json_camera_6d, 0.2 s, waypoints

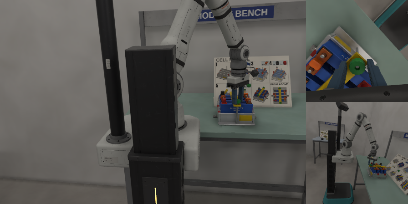R 400 -8 1264, 6 95 31, -78 24 -58, 38. Base. Camera 532, -6 -95 -31
{"arm": {"position": [0.400, -0.008, 1.264], "rotation": [0.626, 0.205, -0.753, -0.778, 0.236, -0.582], "gripper": 0.038}, "base": [0.000, 0.000, 0.000]}

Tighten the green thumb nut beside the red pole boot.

{"arm": {"position": [0.399, -0.008, 1.264], "rotation": [0.928, 0.062, -0.368, -0.369, 0.308, -0.877], "gripper": 0.038}, "base": [0.000, 0.000, -0.001]}
